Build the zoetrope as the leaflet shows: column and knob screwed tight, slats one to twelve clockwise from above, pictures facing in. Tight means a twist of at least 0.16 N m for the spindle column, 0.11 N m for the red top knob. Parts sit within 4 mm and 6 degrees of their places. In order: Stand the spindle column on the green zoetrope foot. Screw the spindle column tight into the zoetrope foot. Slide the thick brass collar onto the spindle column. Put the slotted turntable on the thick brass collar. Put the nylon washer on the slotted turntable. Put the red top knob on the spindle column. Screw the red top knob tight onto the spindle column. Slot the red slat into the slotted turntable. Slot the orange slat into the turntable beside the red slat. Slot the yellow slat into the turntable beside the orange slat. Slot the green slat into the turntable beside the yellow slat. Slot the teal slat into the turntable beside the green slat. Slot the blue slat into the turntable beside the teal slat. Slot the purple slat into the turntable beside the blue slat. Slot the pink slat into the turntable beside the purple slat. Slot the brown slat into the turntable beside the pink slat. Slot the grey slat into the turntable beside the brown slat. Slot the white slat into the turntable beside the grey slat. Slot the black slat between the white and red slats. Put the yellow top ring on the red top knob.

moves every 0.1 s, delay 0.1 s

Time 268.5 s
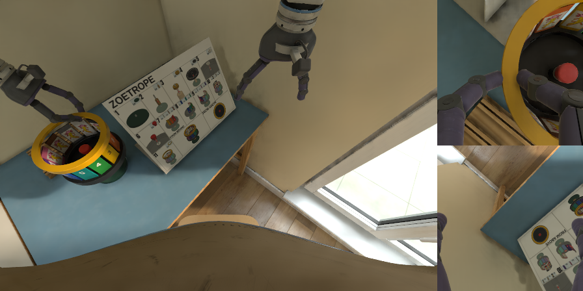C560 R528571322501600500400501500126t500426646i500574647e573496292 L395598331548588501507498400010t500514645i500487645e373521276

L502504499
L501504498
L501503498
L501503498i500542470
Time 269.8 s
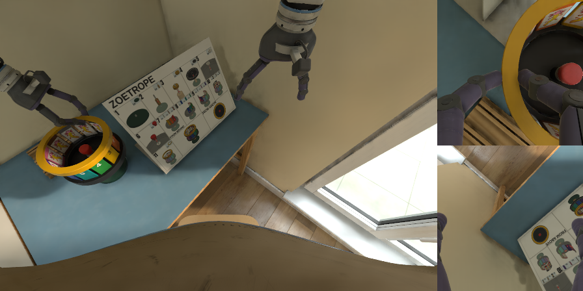C560 R528571322501600500400501500126t500426646i500574647e573496292 L395601330548588501507498400014t500516645i500485646e373523276

L502487498t500513500i500487500
L502477496t500512501
L504472489t500507501i500491501
L507472480
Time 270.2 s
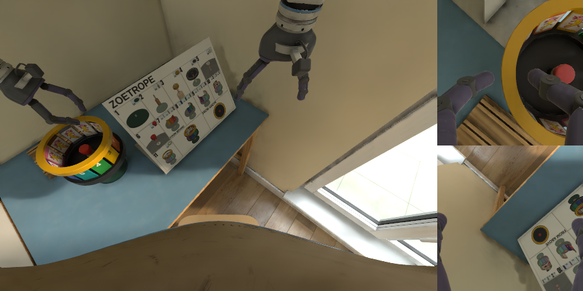C560 R528571322501600500400501500126t500426646i500574647e573496292 L396595330548588501507498400037t500528646i500474646e372521275

L510475471
L511478467500501499500e485495472
L510483471t500501500
L508488478
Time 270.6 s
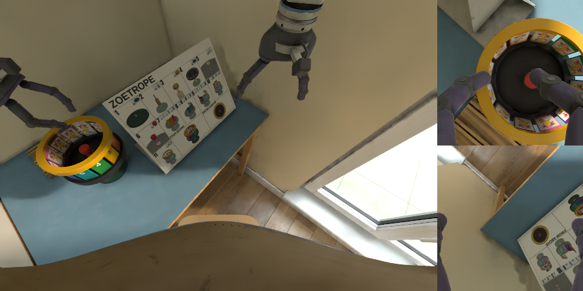C560 R528571322501600500400501500126t500426646i500574647e573496293 L399586318548588502507499400039t500528646i500472647e366518264

L505494488499500500500
L502497495
hold
hold
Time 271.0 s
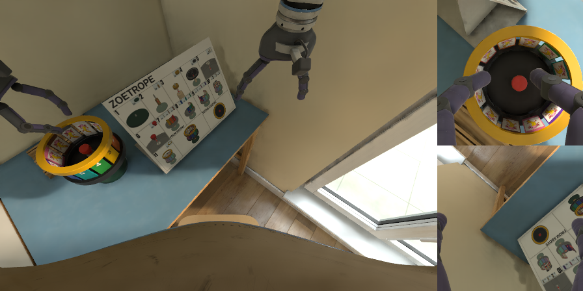C560 R528571322501600500400501500126t500426646i500574647e573496292 L400584314548588502507498400040t500529646i500472647e363518259

hold
hold
hold
hold
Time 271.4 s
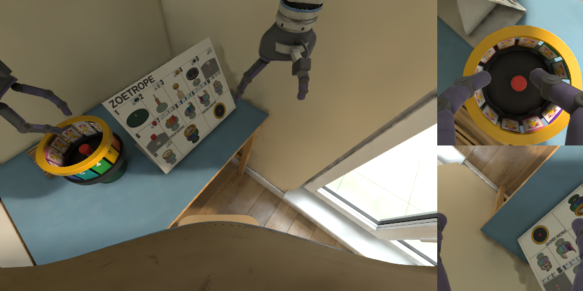C560 R528571322501600500400501500126t500426646i500574647e573496292 L400584314548588501507498400040t500529646i500472647e363518259

hold
hold
hold
hold
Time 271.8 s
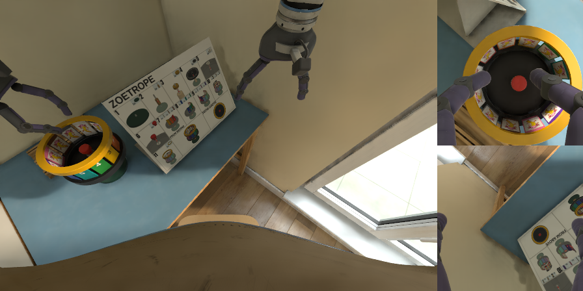C560 R528571322501600500400501500126t500426646i500574647e573496292 L400584314548588501507498400040t500529646i500472647e363518259

done
